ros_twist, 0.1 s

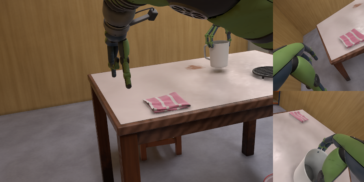R 527 -663 142, 6 6 -100, 64 76 9, 92, tips 15 -13 143, 24 92 144, 6 96 144. L 605 184 212, 0 0 -100, -77 64 0, 74, tips 15 21 143, 15 -103 143, 6 -33 81. Camera 176 857 452, 46 -82 -33, -88 -47 -7

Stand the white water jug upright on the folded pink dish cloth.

right_twist: {linear: {x: 0.026, y: 0.162, z: 0.093}, angular: {x: 0.00, y: 0.00, z: -0.04}}
right_gripper: {position: 0.077}
right_thumb: {thumb_x: 0.008, thumb_y: -0.029, thumb_z: 0.005}
right_index: {index_x: -0.005, index_y: 0.013, index_z: -0.001}
right_middle: {middle_x: -0.001, middle_y: 0.012, middle_z: 0.001}
left_twist: {linear: {x: 0.000, y: 0.000, z: 0.000}, angular: {x: 0.00, y: 0.00, z: 0.00}}
left_gripper: {position: 0.074}
left_thumb: {thumb_x: 0.000, thumb_y: 0.000, thumb_z: 0.000}
left_index: {index_x: 0.000, index_y: 0.000, index_z: 0.000}
left_middle: {middle_x: 0.000, middle_y: 0.000, middle_z: 0.000}
